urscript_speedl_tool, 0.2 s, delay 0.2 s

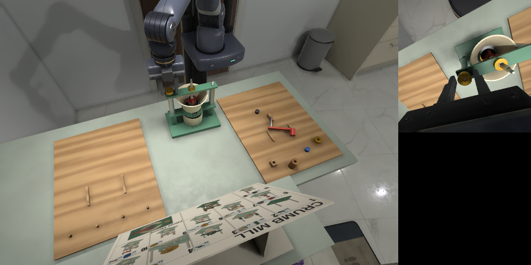R -102 536 557, 0 100 -1, 98 0 22, 40. Base. Camera 1582, 0 82 58, 100 0 0

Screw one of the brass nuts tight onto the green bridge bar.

speedl(in_tool([-0.001, 0.002, 0.001, -0.01, 0.00, -2.02]), a=5)
rq_move(163)
set_base([0.000, 0.000, 0.00])
